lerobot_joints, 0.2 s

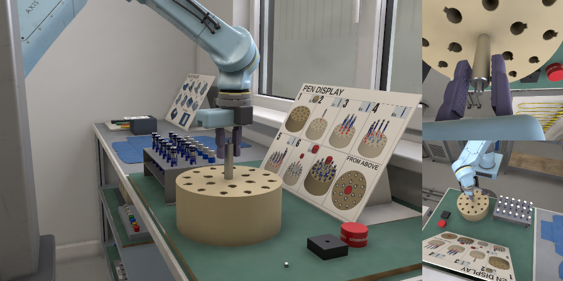R joints 52 39 -49 106 21 61 36, 97 -489 167, 0 0 -100, 16 -99 0, 25. Torso joints 524. Camera -627 -163 350, 92 -35 -20, -36 -93 0
{"j1.pos": 52.1, "j2.pos": 39.4, "j3.pos": -49.0, "j4.pos": 105.8, "j5.pos": 20.9, "j6.pos": 61.3, "j7.pos": 35.6, "grip.pos": 35, "t1.pos": 524.1}

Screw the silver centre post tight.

{"j1.pos": 54.8, "j2.pos": 37.1, "j3.pos": -43.5, "j4.pos": 106.1, "j5.pos": 17.2, "j6.pos": 58.8, "j7.pos": 22.1, "grip.pos": 35, "t1.pos": 524.1}
